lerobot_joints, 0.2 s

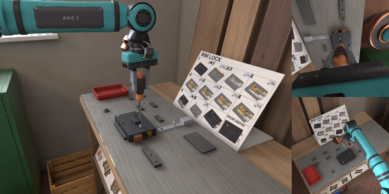R joints 7 6 85 0 89 -107, 716 -81 216, 0 0 -100, -99 -17 0, 33. Camera 464 -708 478, 37 84 -41, 92 -40 0
{"j1.pos": 7.0, "j2.pos": 6.2, "j3.pos": 84.7, "j4.pos": -0.1, "j5.pos": 89.2, "j6.pos": -106.8, "grip.pos": 30}

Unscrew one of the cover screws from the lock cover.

{"j1.pos": 7.0, "j2.pos": 6.1, "j3.pos": 84.7, "j4.pos": 0.0, "j5.pos": 89.3, "j6.pos": -74.9, "grip.pos": 21}
